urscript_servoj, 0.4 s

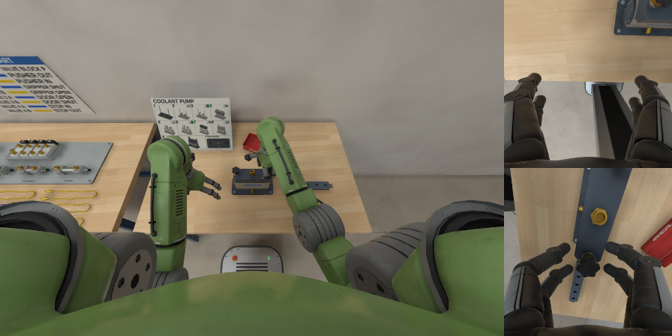R joints -19 -22 87 38 47 -130 52, 468 -61 195, 0 0 -100, 97 25 0, 48, tips 19 -32 146, 18 32 147, -18 32 147, -18 -32 147. L joints 0 -62 92 89 106 164 -164, 334 199 260, 1 0 -100, 0 -100 0, 126, tips 18 74 147, 18 -74 147, -18 -74 147, -18 74 147. Torso joints 839. Base. Head 0 60. Camera 99 1 849, 50 0 -87, 0 -100 0
servoj([-0.3393, -0.3794, 1.5207, 0.6619, 0.8205, -2.2692, 0.9066]) # right
rq_move(158) # right
set_thumb([0.019, -0.032, 0.146]) # right
set_index([0.018, 0.032, 0.147]) # right
set_middle([-0.018, 0.032, 0.147]) # right
set_ring([-0.018, -0.032, 0.147]) # right
servoj([0.0054, -1.0892, 1.6027, 1.5539, 1.8480, 2.8587, -2.8707]) # left
rq_move(0) # left
set_thumb([0.018, 0.074, 0.147]) # left
set_index([0.018, -0.074, 0.147]) # left
set_middle([-0.018, -0.074, 0.147]) # left
set_ring([-0.018, 0.074, 0.147]) # left
set_torso([0.839])
set_base([0.000, 0.000, 0.0000])
set_head([-0.0012, 1.0460])

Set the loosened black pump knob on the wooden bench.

servoj([-0.3212, -0.3248, 1.5384, 0.5662, 0.8000, -2.2283, 1.6330]) # right
set_ring([-0.018, -0.031, 0.147]) # right
servoj([0.0056, -1.0978, 1.6192, 1.5468, 1.8434, 2.8637, -2.8754]) # left
set_torso([0.836])
set_base([0.000, 0.000, 0.0002])
set_head([0.0001, 1.0444])
